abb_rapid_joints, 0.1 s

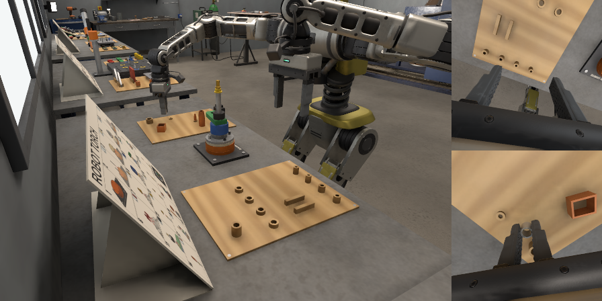R joints 97 52 -116 80 -82 71 56, 502 -346 839, 0 0 -100, 50 87 0, 15. L joints 102 68 -84 117 102 -103 -120, 371 287 1010, 0 0 -100, 17 -99 0, 70. Torso joints 368. Base. Camera 814 836 1236, -40 -81 -44, -89 45 -2
T_ROB_R: MoveAbsJ [97.3,52.2,-115.7,80.2,-82.2,71.1,55.9], vmax, fine, tool0;
T_ROB_R: g_MoveTo 15.1;
T_ROB_L: MoveAbsJ [101.6,68.0,-83.9,116.7,101.7,-102.8,-119.9], vmax, fine, tool0;
T_ROB_L: g_MoveTo 69.5;
Set_torso [368.0];
Set_base [0.0,0.0,0.0];

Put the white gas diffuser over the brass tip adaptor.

T_ROB_R: MoveAbsJ [102.1,50.0,-116.2,87.5,-81.3,73.8,64.6], vmax, fine, tool0;
T_ROB_R: g_MoveTo 0.4;
T_ROB_L: MoveAbsJ [101.5,68.1,-83.9,116.8,101.6,-102.7,-119.9], vmax, fine, tool0;
Set_torso [368.8];
Set_base [-0.1,0.0,0.0];
